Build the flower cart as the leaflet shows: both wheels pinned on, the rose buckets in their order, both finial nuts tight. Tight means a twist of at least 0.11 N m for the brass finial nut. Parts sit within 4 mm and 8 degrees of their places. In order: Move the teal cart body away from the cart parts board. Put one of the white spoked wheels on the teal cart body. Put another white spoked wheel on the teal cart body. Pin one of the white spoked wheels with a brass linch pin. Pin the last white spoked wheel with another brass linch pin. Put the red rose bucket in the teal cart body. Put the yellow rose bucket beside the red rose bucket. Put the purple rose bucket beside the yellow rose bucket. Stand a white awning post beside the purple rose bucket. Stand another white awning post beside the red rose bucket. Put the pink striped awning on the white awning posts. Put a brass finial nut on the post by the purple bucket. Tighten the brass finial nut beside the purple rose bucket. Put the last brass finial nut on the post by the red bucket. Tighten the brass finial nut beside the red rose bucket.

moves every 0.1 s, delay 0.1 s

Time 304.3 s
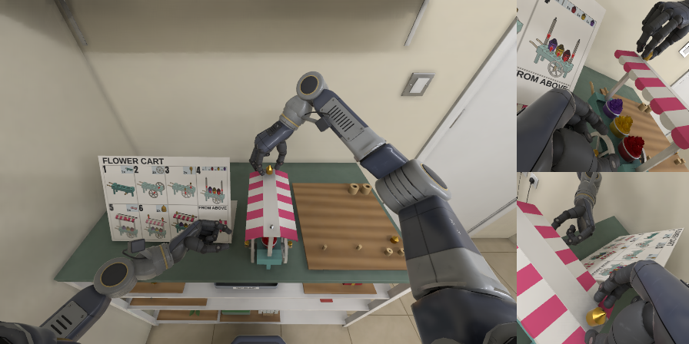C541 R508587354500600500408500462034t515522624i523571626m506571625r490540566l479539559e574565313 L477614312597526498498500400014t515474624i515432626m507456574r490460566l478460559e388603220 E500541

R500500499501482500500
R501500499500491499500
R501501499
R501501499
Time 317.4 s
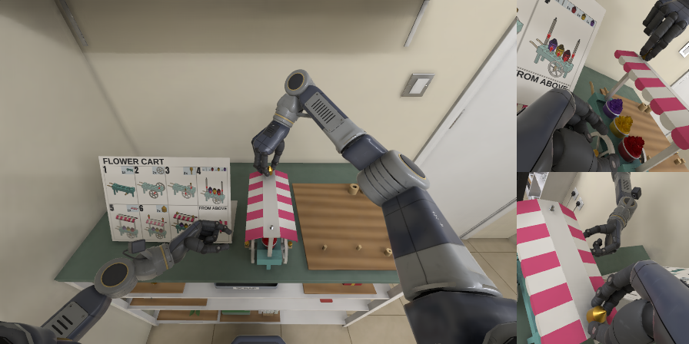C541 R508588354500600500423500436012t515533625i524561625m507559625r490541558l479540553e566562315 L477614312597526498497500400014t515474624i515432626m507456574r490460566l478460559e388604220 E500541

R501500499500511500500i499494498l500501499e512501498
R501500498500517500500t501511497r500501499l500501499 Le498499502
R501500498500522500500t502511497
R501500499500525500500m499496498r500501499
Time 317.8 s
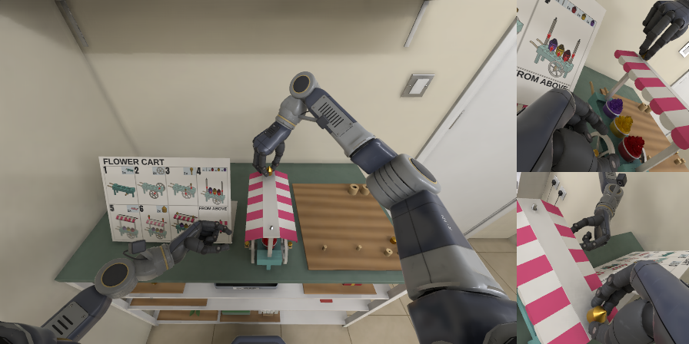C541 R507588354500600500412500453012t514533625i524561625m507559625r490542556l478541551e571563314 L477615312597526497497500400014t515474624i515432626m507456574r490460566l478460559e388603220 E500541

R501500499500525500500t503512497i499493498m499495498e524507491
R501500499501524501500
R500500499501524501500r500501500
R500500499500525500500e518502492
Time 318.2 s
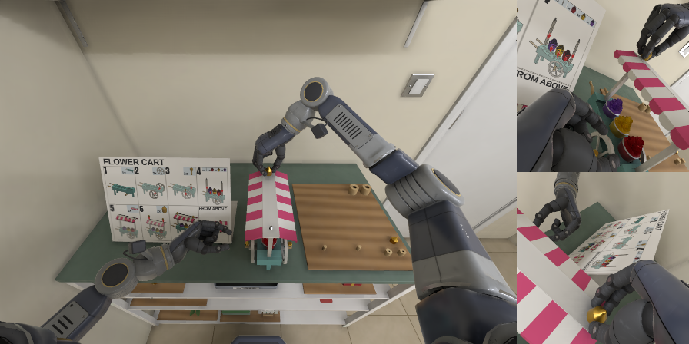C541 R507589354500600501401500489012t514533625i524561625m506559625r490543556l478542551e581567311 L477615312597526497497500400014t515474624i515432626m507456574r490460566l478460559e388604220 E500541

R501500499500525500500
R501499499500524500500
R500500499500524501500t504513496i498493498
R500500498500525501500e513493493
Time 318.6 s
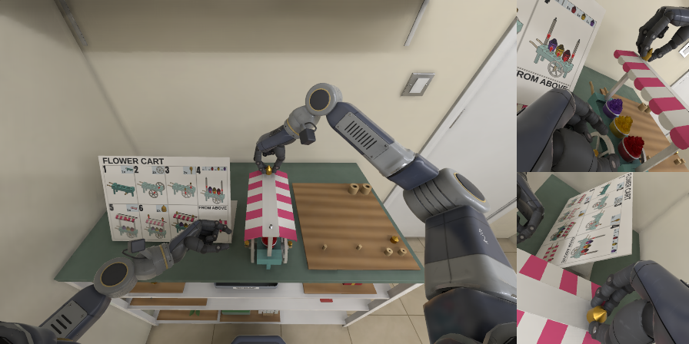C541 R507588355500600500404500526012t514533625i524561625m506559625r490543556l478542551e588567307 L477614312597526498498500400014t515474624i515432626m507456574r490460566l478460559e388603220 E500541

R501500498500525500500
R501500499500524500500
R500500499500524500500
R500500499500525500500
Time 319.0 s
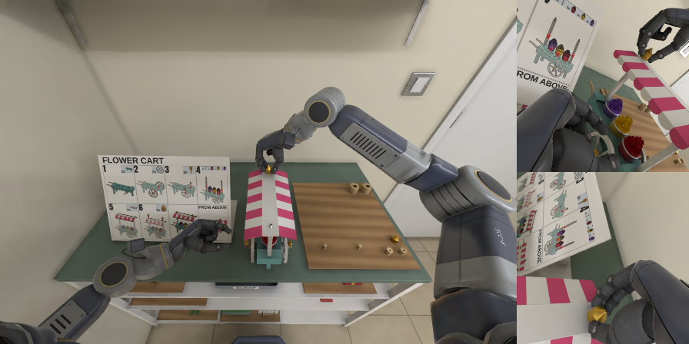C541 R508587355500600500420500560012t515533625i524561626m506559625r490543556l478542551e593563304 L477613313597526498497500400014t515474624i515432626m507456574r490460566l478460559e387603220 E500541

R501499499500525500500
R501499499500525500500e497483501
R500500499500525500500
R500500499500525500500
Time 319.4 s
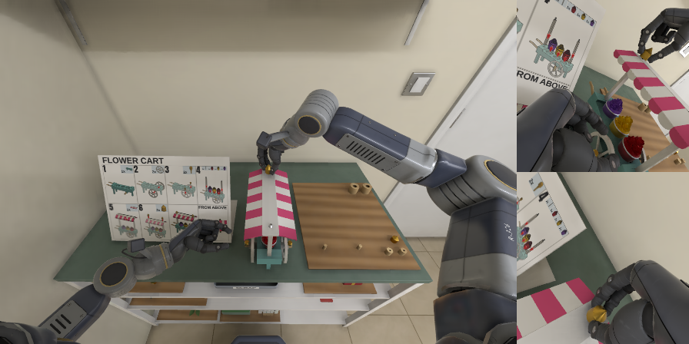C541 R508587355500600500448500586012t515533625i524561626m506559625r490543556l478542551e593557304 L477613313597526498497500400014t515474624i515432626m507456574r490460566l478460559e387603220 E500541

R499499499500524500500
R500499499500524500500
R500499499500525500500e484486507
R500500499500525500500
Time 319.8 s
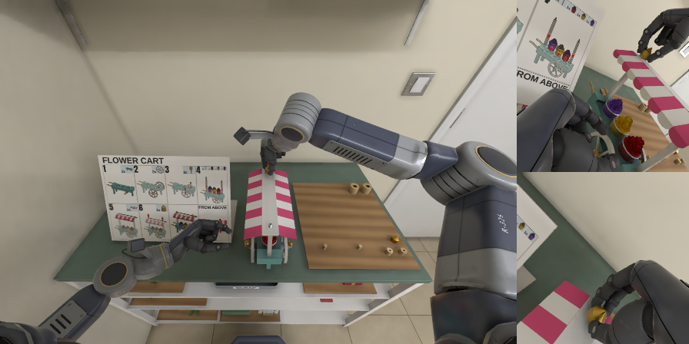C541 R508587355500600500479500598012t515533625i524561626m506559625r490543556l478542551e588552307 L477613313597526498498500400014t515474624i515432626m507456574r490460566l478460559e387603220 E500541

R500500499500524500500
R500499498500519500500
R501499499500514500500t503512496i498491497
hold
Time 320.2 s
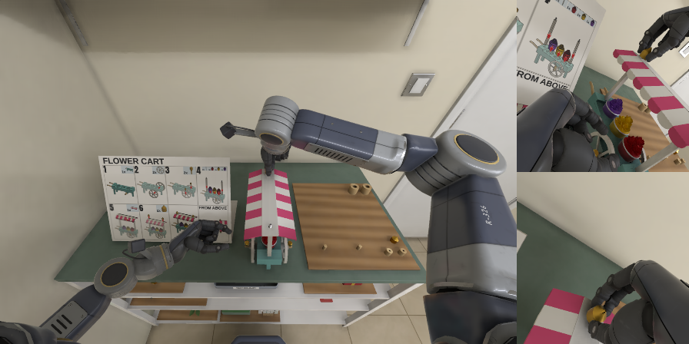C541 R508588354500600500516500599012t515533624i524561626m506559625r490543556l478542551e580548310 L477614312597526498498500400014t515474624i515432626m507456574r490460566l478460559e388603220 E500541

R500500499500502500500
hold
R501499498
Rt502509498i499494498m500497499
Rt501503499i500498499m500499499
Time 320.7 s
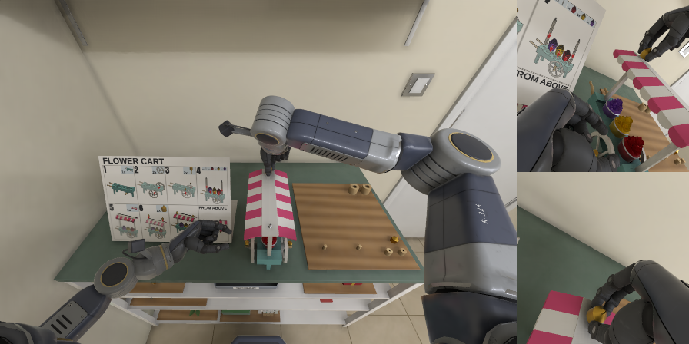C541 R508588354500600500520500598012t515533624i523561625m506558625r490543556l478542551e579548310 L477614312597526498497500400014t515474624i515432626m507456574r490460566l478460559e388603220 E500541

Rt500499500i500501500m500501500
Rt500498500i500502500m500502500
Rt500497500i500503500m500504500
Rt500496500i500504500m500505500
Rt500492500i500508500m500510500r500498503l500500503
Rr500499503l500499503
